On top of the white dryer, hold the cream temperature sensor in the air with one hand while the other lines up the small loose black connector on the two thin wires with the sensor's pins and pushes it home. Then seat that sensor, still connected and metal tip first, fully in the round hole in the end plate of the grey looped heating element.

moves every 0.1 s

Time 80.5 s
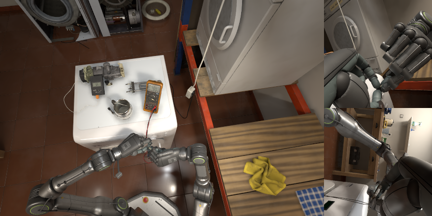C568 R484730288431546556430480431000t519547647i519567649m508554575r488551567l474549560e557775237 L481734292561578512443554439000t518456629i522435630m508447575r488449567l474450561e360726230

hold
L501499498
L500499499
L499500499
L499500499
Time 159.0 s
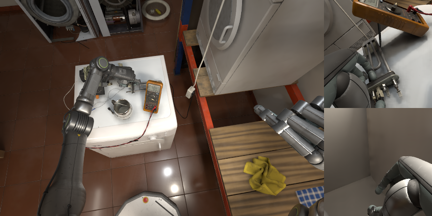C568 R545576279447536576432428487014t518533648i518579649m507552588r488548578l475547571e605651216 L450738386505600500401505489027t517476630i521416629m508447575r488449567l474450560e407681304

L502497498500500505500
L503497498500500507500
L503497498499500508500
L502496498499500507500
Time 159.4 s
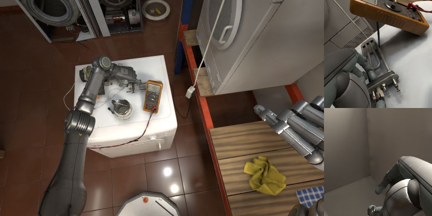C568 R545576279447536576432428487014t518533648i518579649m507552588r488548578l475547571e605651216 L450738386498600500401498488027t518476631i520416629m508447575r488449567l474450560e409681305

L502496498500500505500
hold
hold
L500498497500500500500i504523489
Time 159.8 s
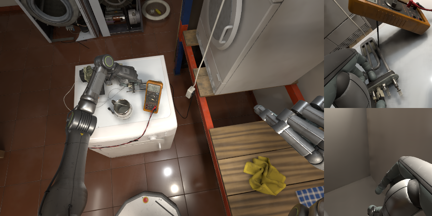C568 R545577279447536576432428487014t518533648i518579649m507552588r488548578l475547571e605651216 L451738386493600499401493488027t519476631i520416628m508447575r488449567l474450560e411681305

hold
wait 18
Lt504471486i504522490l500500501
Lt502480493i502514496m500501505r500502503l500500503
Lt501494498i500501502m500499508r500502507l501503508
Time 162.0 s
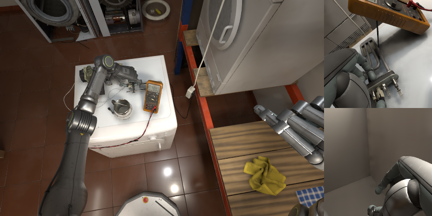C568 R545576279447536576432428487014t518533648i518579649m507552588r488548578l475547571e605651216 L451738386493600499401493488027t519477631i520416628m508447575r488449567l474450561e411681305

Lt500502500i499494504m500501512r500502507l501502505
Li499493503m500501509l500501503
Lt499503500i498493502r500500502l500500502
Lt500502500i499494502r500500502
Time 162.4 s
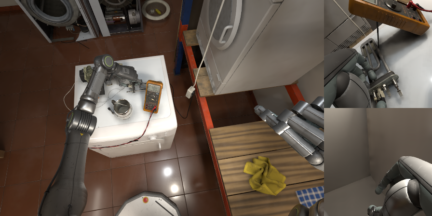C568 R545576279447536576432428487014t518533648i518579649m507552588r488548578l475547571e605650216 L451737386493600499401493488031t518478631i519411631m508448588r488451574l474453567e411680305

Lr500500502
Li499496501r500500502l501500502
L500498498r500500502
L500495498r500500502
L500489498r500501502l500501501
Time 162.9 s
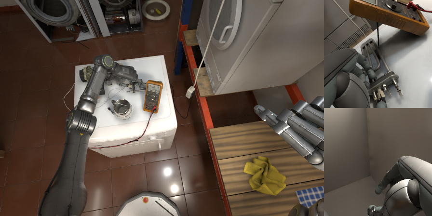C568 R545576279447536576432428487014t518533648i518579649m507552588r488548578l475547571e605651216 L451737386493600499401493488033t519479631i518408632m508448588r488451577l475453570e411680305

L500481498i500500501
L500471498i500503500
L500463498
L500457498
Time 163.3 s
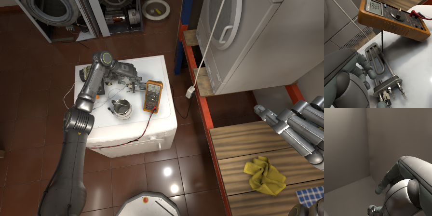C568 R545576279447536576432428487014t518533648i518579649m507552588r488548578l475547571e605651216 L451731386493600499401493488033t519479631i518408633m508448588r488452579l474454571e408678306

L500457498i500501499
L500461498
L501470498
L500483498
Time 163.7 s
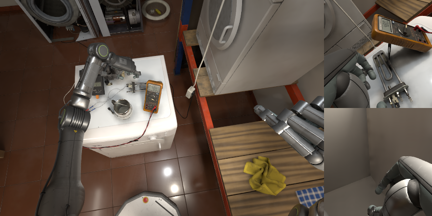C568 R545576279447536576432428487014t518533648i518579649m507552588r488548578l475547571e605651216 L451716386493600500401493488032t519479631i519410632m508448588r488452579l474454571e406673308

L500492498
hold
hold
hold
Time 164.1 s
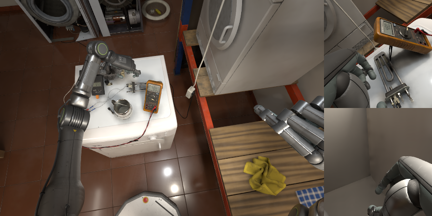C568 R545576279447536576432428487014t518533648i518579649m507552588r488548578l475547571e605651216 L451714386493600499401493488032t519479631i519410632m508448588r488452579l474454571e406672308

hold
hold
hold
hold
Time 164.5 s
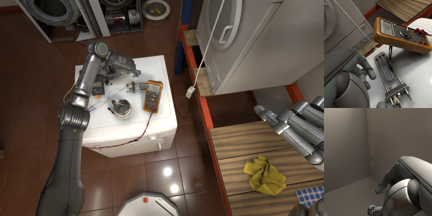C568 R545576279447536576432428487014t518533648i518579649m507552588r488548578l475547571e605651216 L451714386493600499401493488032t519479631i519410632m508448588r488452579l474454571e406672308

hold
hold
hold
hold
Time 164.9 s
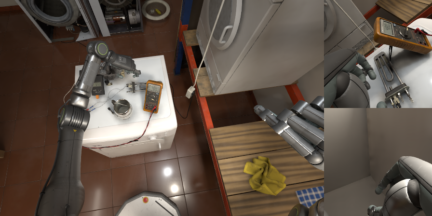C568 R545576279447536576432428487014t518533648i518579649m507552588r488548578l475547571e605651216 L451714386493600499401493488032t519479631i519410632m508448588r488452579l474454571e406672308

done
